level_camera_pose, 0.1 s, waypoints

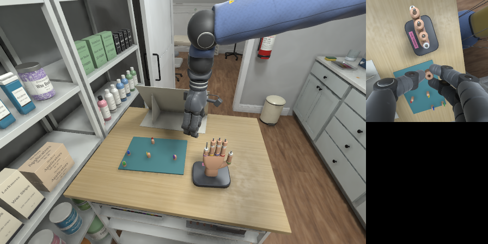R 43 431 502, -3 100 -4, -46 -5 -89, 5, tips 0 -14 176, 15 14 178, -15 13 177. Camera 1569, 0 62 79, 100 0 0
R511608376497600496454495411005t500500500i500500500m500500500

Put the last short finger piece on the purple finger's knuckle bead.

R523605371497600494454494411000t500506497i500495498m500495498
